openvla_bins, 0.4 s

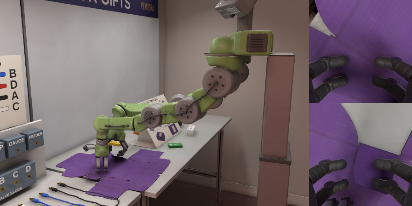R -223 281 1654, -18 95 25, 98 19 -2, 40, tips 18 -28 131, 18 28 130, -18 27 130, -18 -28 130. L -272 335 1538, -9 93 36, -22 -38 90, 40, tips 18 28 130, 18 -28 130, -18 -28 130, -18 28 130. Base. Camera 635, 0 -98 -20

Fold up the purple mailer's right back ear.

126 144 126 127 146 132 82 128 128 128 128 128 128 128 128 128 128 128 128 124 111 114 128 128 128 82 128 128 128 128 128 128 128 129 128 128 128 128 128 128 128
